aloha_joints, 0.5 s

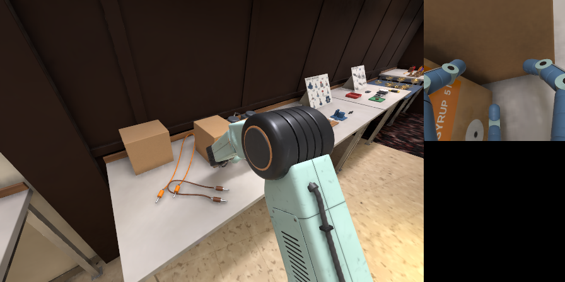R joints 4 23 102 90 -48 103, 573 -224 83, 42 -77 -48, -59 17 -79, 84, tips 0 -50 146, 43 25 147, -43 25 147. Torso joints 154. Base. Camera 63 174 564, 76 -34 -55, -41 -91 0
[0.061, 0.400, 1.788, 1.566, -0.835, 1.794, 0.59, 0.000, -0.050, 0.146, 0.043, 0.025, 0.147, -0.043, 0.025, 0.147, 0.154, 0.000, 0.000, 0.000]

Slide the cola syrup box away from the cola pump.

[0.122, 0.452, 1.693, 1.611, -0.819, 1.731, 0.60, 0.000, -0.050, 0.146, 0.044, 0.025, 0.146, -0.043, 0.025, 0.147, 0.154, 0.000, 0.000, 0.001]
